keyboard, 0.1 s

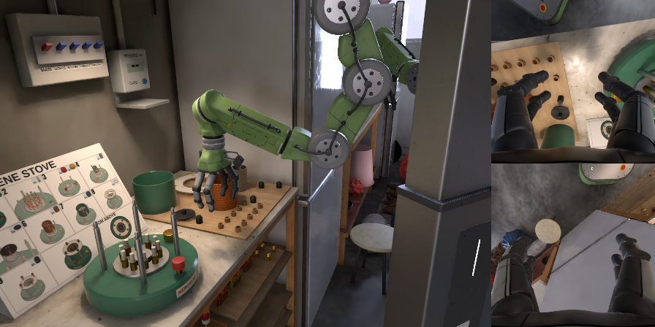R 500 271 1383, 0 100 0, -91 0 -41, 126, tips 18 -74 147, 18 74 147, -18 74 147, -18 -74 147. L -95 410 894, 0 100 -1, -58 -1 -81, 75, tips 19 46 147, 18 -45 147, -18 -46 146, -18 46 147. Base. Camera 542, -1 33 95, 100 4 0

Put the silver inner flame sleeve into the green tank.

L> d2 f1 w21
